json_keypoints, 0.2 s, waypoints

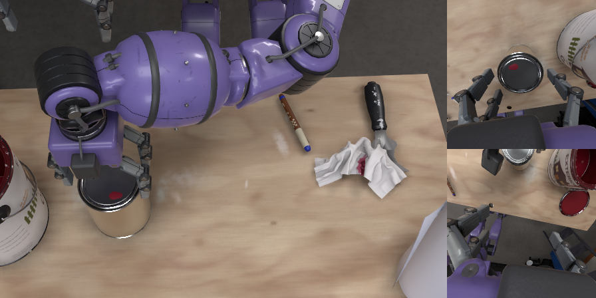R 392 -291 1153, 0 0 -100, 0 -100 0, 128. L 569 -241 998, 0 0 -100, 0 -100 0, 109. Camera 965 -70 1776, -49 2 -87, 4 100 0
{"right": {"points": [392.0, -291.2, 1273.0, 392.0, -217.2, 1153.0, 392.1, -365.1, 1153.0]}, "left": {"points": [569.0, -241.1, 1117.5, 569.2, -305.5, 997.6, 568.8, -176.9, 997.5]}}

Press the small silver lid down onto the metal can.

{"right": {"points": [391.9, -291.2, 1273.1, 391.9, -217.2, 1153.1, 392.0, -365.1, 1153.1]}, "left": {"points": [568.7, -240.2, 1124.5, 568.8, -304.6, 1004.6, 568.5, -176.1, 1004.4]}}
